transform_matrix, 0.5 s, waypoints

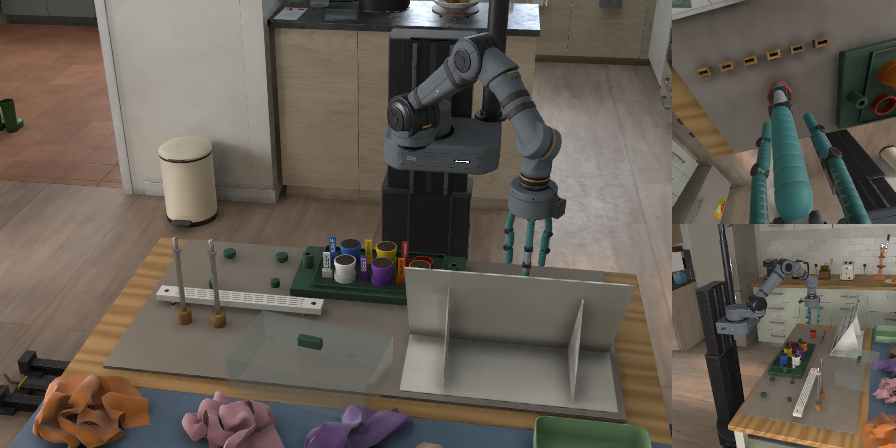R 496 273 115, -1 -1 -100, 51 -86 0, 67. Base. Camera 2207 186 1141, -86 -17 -48, -19 98 -2
matrix: 0.863 0.506 -0.009 0.496 0.506 -0.863 -0.007 0.273 -0.011 0.002 -1.000 0.115; gripper: 0.067
base: 0.000 0.000 0.000

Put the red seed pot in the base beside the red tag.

matrix: 0.862 0.506 -0.001 0.500 0.506 -0.862 0.003 0.277 0.001 -0.003 -1.000 0.051
